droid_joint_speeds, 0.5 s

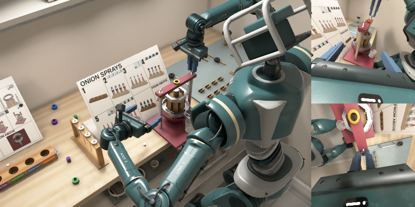R joints 122 16 -97 102 -61 86 -7, 367 2 259, 3 0 -100, 100 0 3, 14. L joints 131 113 -135 119 -30 65 -82, 327 282 203, 25 -95 -21, -97 -25 0, 109. Torso joints 396. Base. Camera -398 806 1057, 58 -46 -67, -64 -77 -3

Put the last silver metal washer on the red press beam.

[-0.02, 0.00, -0.02, 0.02, -0.02, -0.02, 0.01, 0.91, 0.00, 0.00, 0.00, 0.00, 0.00, 0.00, 0.00, 0.01, 0.000, 0.000, 0.000, 0.000]
